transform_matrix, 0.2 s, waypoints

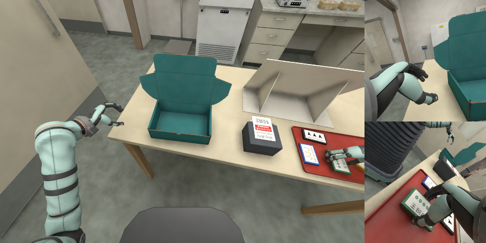R 348 -617 801, 0 0 -100, 27 96 0, 51, tips 13 7 105, 18 71 106, 4 71 105. L 479 232 921, 34 -58 -74, -94 -20 -27, 44, tips 12 -11 104, 18 -68 105, 3 -68 105. Base. Head 0 45. Camera 152 -2 1333, 59 0 -81, 0 -100 0
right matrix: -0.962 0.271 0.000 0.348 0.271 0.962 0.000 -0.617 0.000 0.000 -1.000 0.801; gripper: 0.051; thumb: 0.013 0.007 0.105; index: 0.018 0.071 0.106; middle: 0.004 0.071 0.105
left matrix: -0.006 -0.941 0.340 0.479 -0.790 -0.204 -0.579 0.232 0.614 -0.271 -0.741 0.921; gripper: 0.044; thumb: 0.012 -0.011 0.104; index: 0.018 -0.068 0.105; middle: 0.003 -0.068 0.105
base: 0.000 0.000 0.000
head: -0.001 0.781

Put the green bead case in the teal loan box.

right matrix: -0.962 0.272 0.000 0.348 0.272 0.962 0.000 -0.617 0.000 0.000 -1.000 0.827; gripper: 0.036; thumb: 0.014 0.028 0.102; index: 0.018 0.057 0.105; middle: 0.004 0.063 0.104
left matrix: -0.006 -0.940 0.340 0.479 -0.789 -0.204 -0.579 0.232 0.614 -0.272 -0.741 0.922; thumb: 0.013 -0.011 0.104
